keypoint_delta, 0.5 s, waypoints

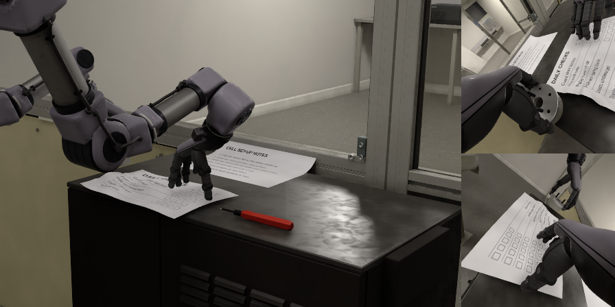R -77 484 1576, -1 100 2, -68 -2 74, 96, tips 16 -8 124, 26 104 125, 5 104 125, -16 104 122, -39 100 104. L -278 453 1791, 0 100 0, -96 0 -28, 82, tips 15 0 125, 25 -97 127, 5 -98 125, -15 -94 122, -38 -93 108. Base. Camera 515, 0 25 97, 100 -1 0

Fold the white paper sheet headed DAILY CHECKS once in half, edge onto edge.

R501496501499501499499500499t499498500i500500500m500500500r500501500l500500500 L500498500515501505487500497t503467498i499517502m500515499r500501500l500500500
